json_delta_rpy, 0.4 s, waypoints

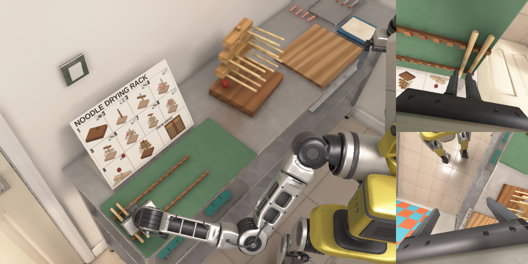R 340 29 445, 0 0 -100, 0 100 0, 110. L -91 726 64, 33 47 -82, -82 57 0, 17. Base. Camera -570 426 1253, 58 10 -81, 17 -99 0

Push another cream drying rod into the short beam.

{"right": {"position": {"x": 0.0, "y": -0.2, "z": 0.0}}, "left": {"position": {"x": 2.7, "y": 3.8, "z": -34.0}, "rotation": {"roll": 0.1, "pitch": 0.1, "yaw": 0.2}}}
